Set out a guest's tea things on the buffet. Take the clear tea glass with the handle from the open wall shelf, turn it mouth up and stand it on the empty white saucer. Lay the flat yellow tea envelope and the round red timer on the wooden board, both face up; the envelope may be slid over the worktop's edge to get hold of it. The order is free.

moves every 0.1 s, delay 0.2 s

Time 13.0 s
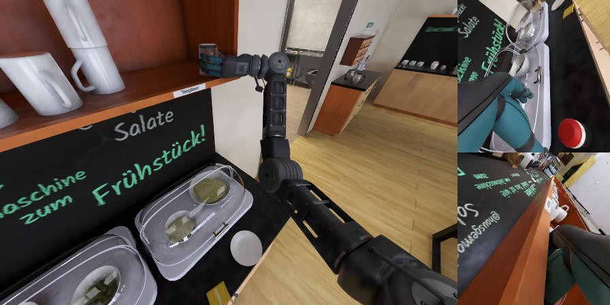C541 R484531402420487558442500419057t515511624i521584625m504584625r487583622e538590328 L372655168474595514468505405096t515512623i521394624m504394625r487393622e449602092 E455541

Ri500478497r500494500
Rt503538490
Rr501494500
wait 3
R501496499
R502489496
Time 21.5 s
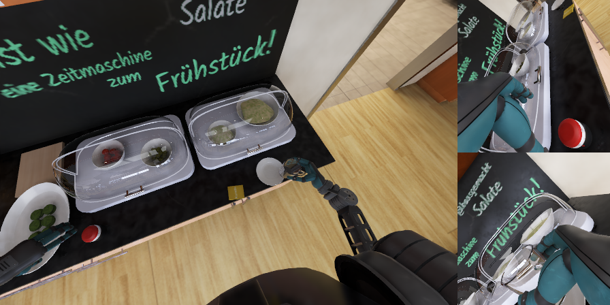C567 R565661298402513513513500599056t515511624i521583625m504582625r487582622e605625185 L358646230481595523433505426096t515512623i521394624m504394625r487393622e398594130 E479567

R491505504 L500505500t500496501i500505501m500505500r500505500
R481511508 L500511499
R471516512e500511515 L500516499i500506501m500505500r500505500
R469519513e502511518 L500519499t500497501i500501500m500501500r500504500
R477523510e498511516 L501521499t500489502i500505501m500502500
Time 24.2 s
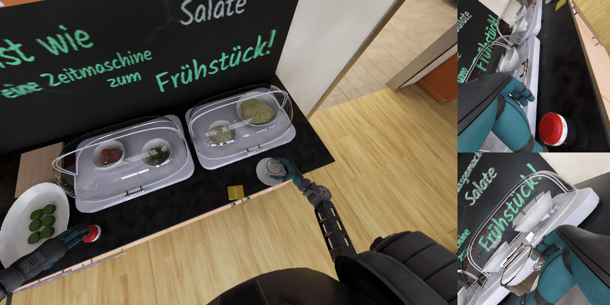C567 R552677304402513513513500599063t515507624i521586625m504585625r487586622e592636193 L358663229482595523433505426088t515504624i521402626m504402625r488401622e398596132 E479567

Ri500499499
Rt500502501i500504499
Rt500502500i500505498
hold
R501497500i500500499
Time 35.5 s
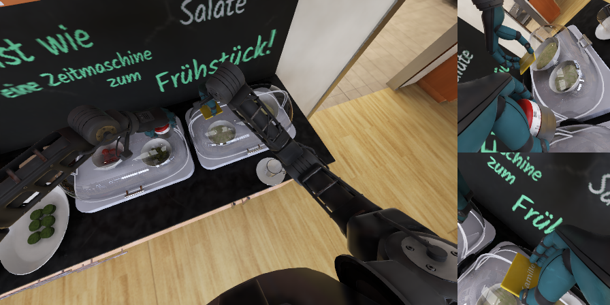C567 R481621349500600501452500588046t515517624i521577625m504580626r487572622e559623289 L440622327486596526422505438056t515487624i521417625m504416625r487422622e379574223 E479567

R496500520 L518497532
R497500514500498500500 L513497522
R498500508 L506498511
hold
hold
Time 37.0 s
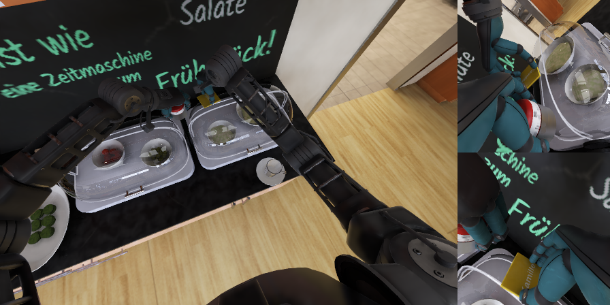C567 R479620361499600501448499585046t515517624i521577625m504580626r487572622e558615296 L450621344486596526421506438056t515487624i521417625m504416625r487422622e392575241 E479567

B500517500
B500524500
B500530500
B500536500
B500541500
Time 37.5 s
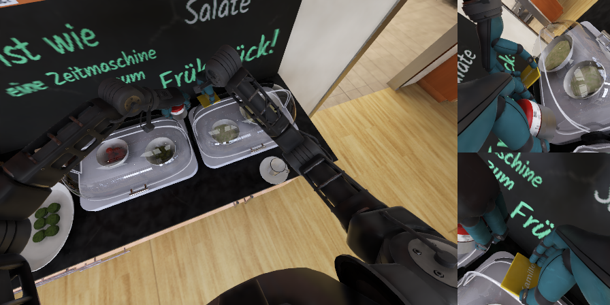C567 R479620361500600501448499585046t515517624i521577625m504580626r487572622e558615295 L450621344486596526422506438056t515487624i521417625m504416625r487422622e392575241 E479567

B500546500
B501551500
B501556500
B500561500
B500565500
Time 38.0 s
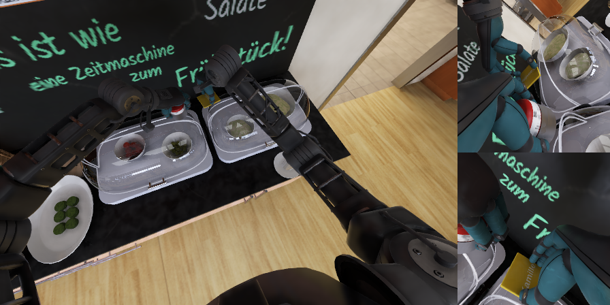C567 R479621361500600500448499585046t515517624i521577625m504580626r487572622e558615296 L450621344486596526422506438056t515487624i521417625m504416625r487422622e392575241 E479567

B500568499
B500571499
B500573500
B501576500
B501578500
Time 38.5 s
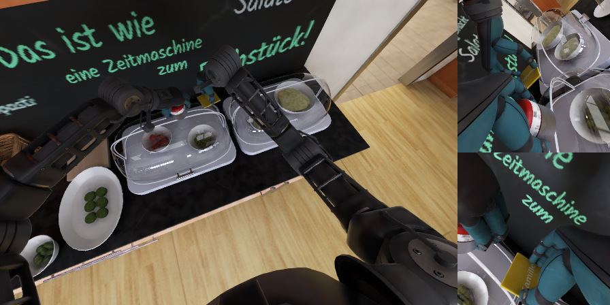C567 R479620361499600501448499585046t515517624i521577625m504580626r487572622e558615295 L450620344486596526422506438056t515487624i521417625m504416625r487422622e392575241 E479567

B500580500
B500580500
B500580500
B500580500
B500580500
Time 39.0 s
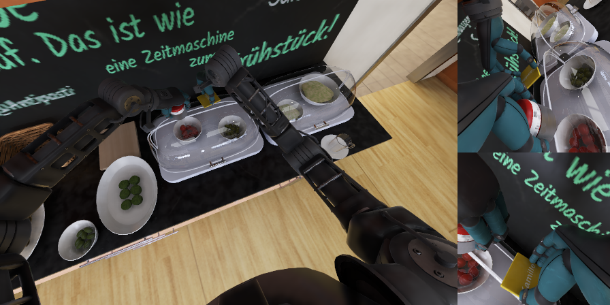C567 R479621360499600500448499585046t515517624i521577625m504580626r487572622e558615296 L450621344486596526422505438056t515487624i521417625m504416625r487422622e392575241 E479567

B501579500
B500577499
Lt501482497r501502499 B500575499
B500573500
B500570500
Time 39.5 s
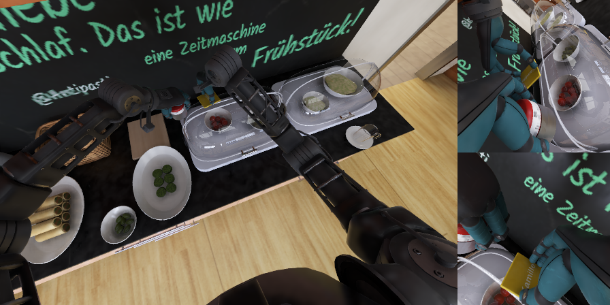C567 R479620361499600501448499585046t515517624i521577625m504580626r487572622e558615295 L450620344486595526421506438056t515487624i521417625m504416625r487422622e392575241 E479567

B500566500
B501562500
B500558500
B500554500
B500549500
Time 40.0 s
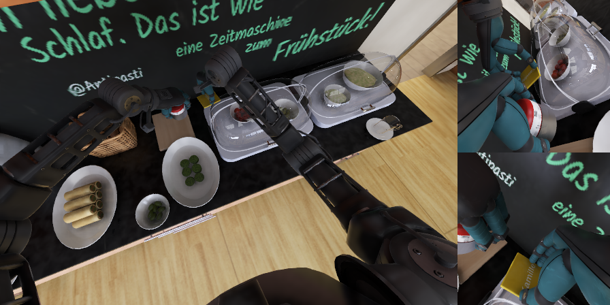C567 R479621361500600500448499585046t515517624i521577625m504580626r487572622e558615296 L450621344486596526421506438056t516487624i521417625m504416625r488423621e392575241 E479567

B500544500
B500538500
B500532500
B500526500
B500521500
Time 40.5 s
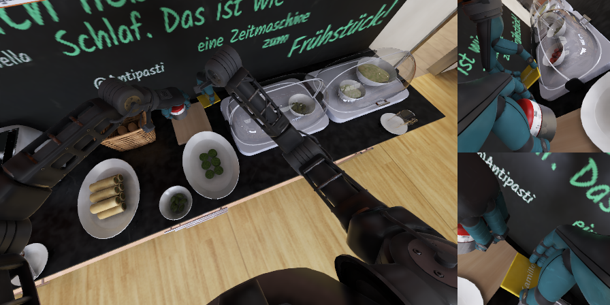C567 R479621360499600500448499585046t515517624i521577625m504580626r487572622e558615296 L450621344486596526421505438056t516487624i521417625m504416625r488423621e392575241 E479567

B500515500
B500508500
hold
hold
hold
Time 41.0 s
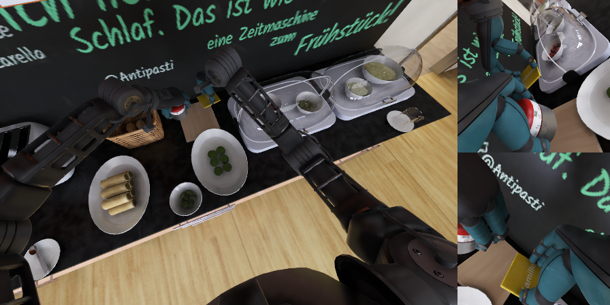C567 R479621361499600500448499585046t515517624i521577625m504580626r487572622e558615296 L450621344486596526421505438056t516487624i521417625m504416625r488423621e392575241 E479567

hold
hold
hold
R500502500 L500501500
R500508500e500508500 L500507500e500508500
R500517500e500517500 L500517500e500517500
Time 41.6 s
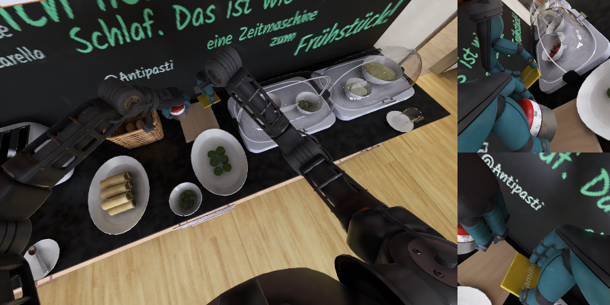C567 R479620361500600501448499585046t515517624i521577625m504580626r487572622e558615295 L450621344486596526422506438056t516487624i521417625m504416625r488423621e392575241 E479567

R500525500e500524500 L500525500t499482498e500524500
R500527500e501525499 L500526500e500525500
R500526500e501524499 L500525500e500524500
R500521500e500522500 L500521500e500522500
R500513500e499517502 L500514500e500517500
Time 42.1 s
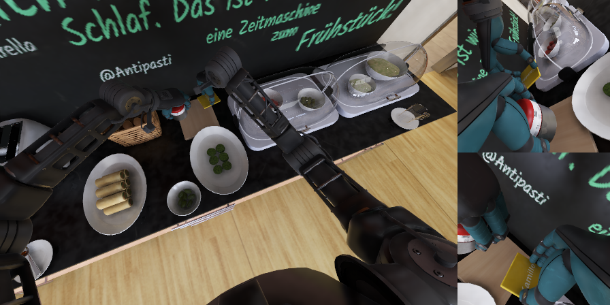C567 R479622361500600500448499585046t515517624i521577625m504580626r487572622e558616295 L450622344486596526421505438056t516487624i521417625m504417625r488423621e392575241 E479567

hold
hold
hold
hold
hold
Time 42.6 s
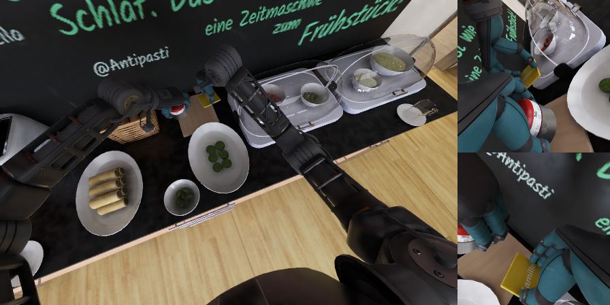C567 R479620361499600501448499585046t515517624i521577625m504580626r487572622e558615296 L450620344486596526422506438056t516487624i521417625m504417625r488423621e392575241 E479567

R495510508 L499508509500498500500
R489519516 L497517519500495500500
R482529524e492491505 L495527529500493500500
R479534529e488487507 L494531534500492500500
R481539530501501500500 L494536536500491501500
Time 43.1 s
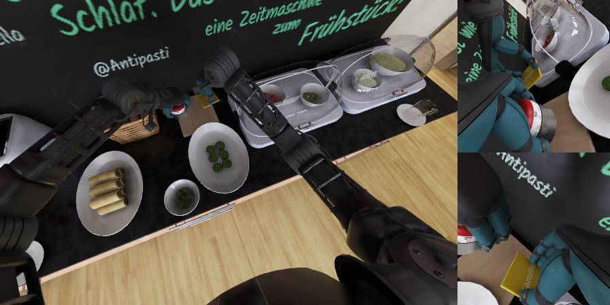C567 R477624363500600500448500585046t515517624i521577625m504580626r487572622e557615296 L449624347485596525423505436056t516488624i521417625m504417625r488423621e394576243 E479567

R482540526 L495537533501492501500
R486540519 L496538524501494501500
R491538513 L497536517501496500500
R496536507 L498534510
R498534504 L499532505
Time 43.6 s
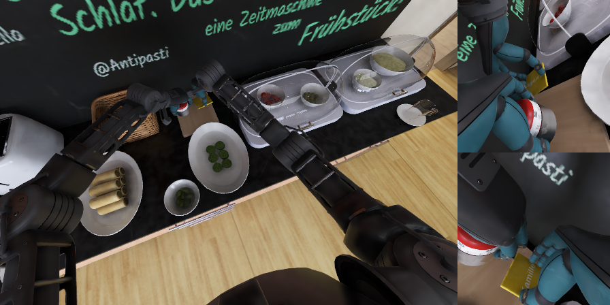C567 R468642376500600500449500586046t515517624i521577625m504580626r487572622e548610297 L446641363482596523432505427056t515488624i521417625m504417625r488423621e408584252 E479567

R499533503 L499531502
R499531502 L500529503
R499528502 L499527502
R500525502 L500522502
R499519502 L499517501
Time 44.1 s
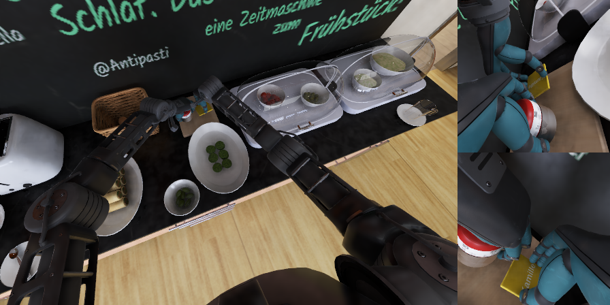C567 R467659378500600501449499586046t515517624i521577625m504580626r487572622e545612295 L446658366481596523434505425056t515488624i521417625m504417625r488423621e415592254 E479567

R499513501 L500512501
R500510500 L500509501
R500509500 L499507501
R500506500 L500505500
hold
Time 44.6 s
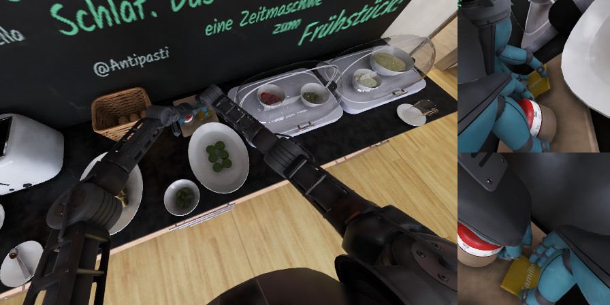C567 R467668379500600501449499586046t515517624i521577625m504580626r487572622e542612293 L445666367481595523434505425056t515488624i521417625m504417625r488423621e419596255 E479567

hold
hold
R501501500t501514498i500494499m500495499r500502500 L500502499t500491499i499505500m500503499r500501500
R501500500t501502500i500503500m500502499r500510501 L500501499t501500500i500501500m500501500r500501500
Rt501489501i500513501m500511500r500518500 Lt500502500i500498500m500498500r500498500
Rt500484500i500516500m500513500r500519500 Lt500504500i500496500m500496500r500495500
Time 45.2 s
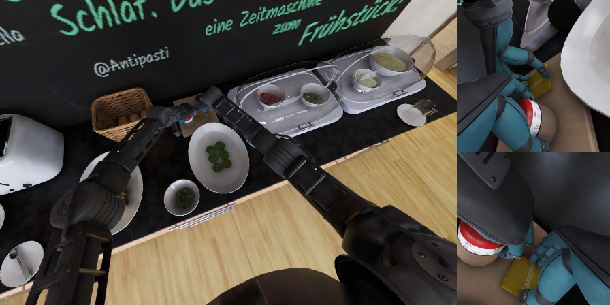C567 R466670379500600501449499586046t515516624i521576625m504579626r487573622e542612293 L445667367481595523434505425056t515488624i521417625m504416625r488422621e420597255 E479567

Rt500481500i500514500m500512500 Lt500511500i500489500m500489500r500486500
R500499499i500506499m500505500 L500499499t500516500i500485500m500485500r500481500
R500491500t500497500 L502492498t500512500i500490500m500491500r500486500
R500482500t500501500 L503483496t500505500r500493500
R500473500 L504474494i500501500
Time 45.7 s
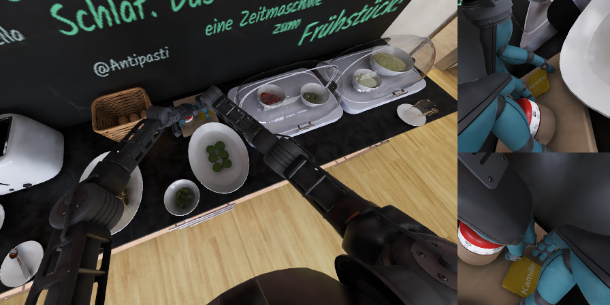C567 R467669379500600501449499586080t515498625i521593626m504593625r487594622e542612293 L446667366481595523434505425084t515502625i521403626m504403626r488406622e420597255 E479567

R501467499 L505468493
R504462494502500501500 L506465489
R508461489503500502500e525508502 L505463485499500500500e476477492
R514465481505500503500e533515498 L502463479e473476489
R517467477507500504500e536518494 L500465476
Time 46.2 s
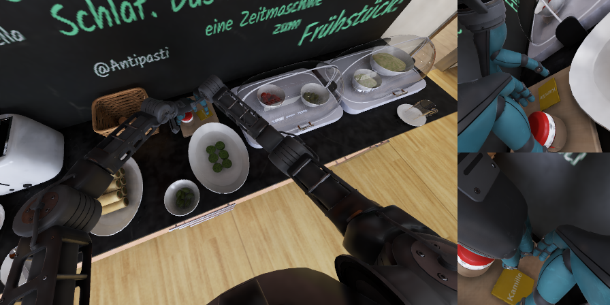C567 R468654378499600503449497586078t515500625i521593625m504593626r487594622e546613294 L448652363481595524434505425086t515504625i521403625m504402625r488402622e411590252 E479567

R519471473508500505500e537520490 L498468474
R519473473508500505500 L498471473
R517476477507500505500 L498474476
R514479481506500504500 L498477480e484500484
R511485486504500503500 L498483486e490508488
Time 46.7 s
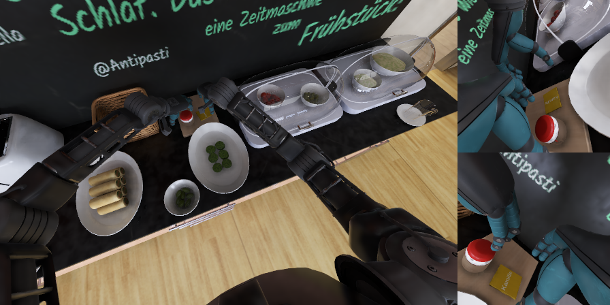C567 R476638366491598516450482585078t515500625i521593625m504593626r487594622e564621291 L448636350481595523434505425086t515504625i521403625m504402625r488402622e398580245 E479567

R508490490503500502500 L499489490e494511491
R504495495 L499494495
hold
R500500500
hold
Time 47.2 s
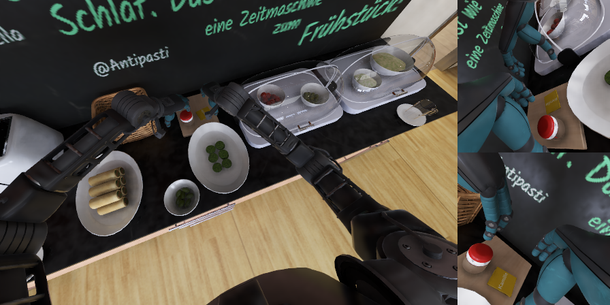C567 R480632361487597522451475583078t515500625i521593625m504593626r487594622e572625288 L447629344481595523434505425086t515504625i521403625m504402625r488402622e393582240 E479567

hold
R500500500
hold
L501500500
hold
L501500500
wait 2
